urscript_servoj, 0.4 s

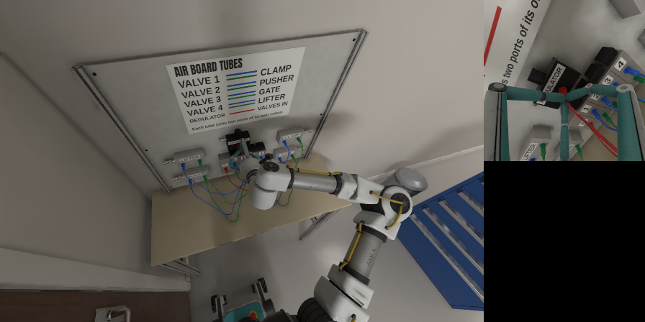R joints 133 53 -94 121 -131 74 76, 702 -159 288, 95 0 -30, -30 0 -95, 3, tips 0 -5 165, 8 6 166, -8 5 167. Torso joints 203. Base. Head -16 53. Camera 213 -29 865, 57 -17 -80, -28 -96 0
servoj([2.3213, 0.9170, -1.6404, 2.1163, -2.2888, 1.2923, 1.3182])
rq_move(250)
set_thumb([0.000, -0.005, 0.165])
set_index([0.008, 0.006, 0.166])
set_middle([-0.008, 0.005, 0.167])
set_torso([0.203])
set_base([0.000, 0.000, 0.0000])
set_head([-0.2873, 0.9295])

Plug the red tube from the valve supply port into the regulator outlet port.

servoj([2.3189, 0.9162, -1.6377, 2.1201, -2.2889, 1.2996, 1.3208])
rq_move(146)
set_thumb([0.000, -0.048, 0.200])
set_index([0.039, 0.022, 0.198])
set_middle([-0.038, 0.021, 0.198])
set_base([0.000, 0.000, 0.0001])
set_head([-0.2876, 0.9313])
